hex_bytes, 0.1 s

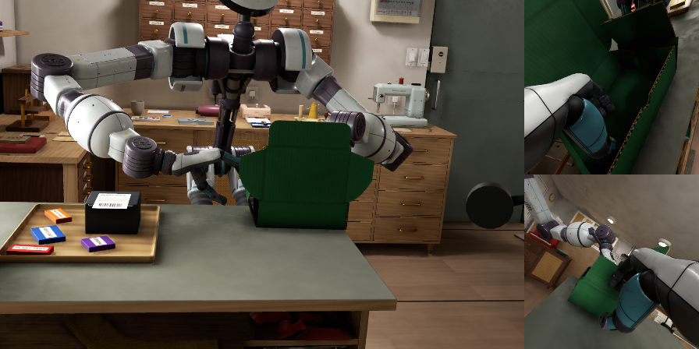R -54 423 1513, 68 73 6, 72 -69 6, 55, tips 22 20 153, 30 95 154, 5 95 154. L 171 479 1541, 0 100 0, 50 0 86, 56, tips 21 -20 153, 30 -97 154, 6 -96 154. Base. Camera 1361, 1 24 97, 100 -6 0

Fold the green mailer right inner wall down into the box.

7FA8738637CF8027FF88C8008008008008008008008008008008008008008008008698008008007FE80880D800800800800800800
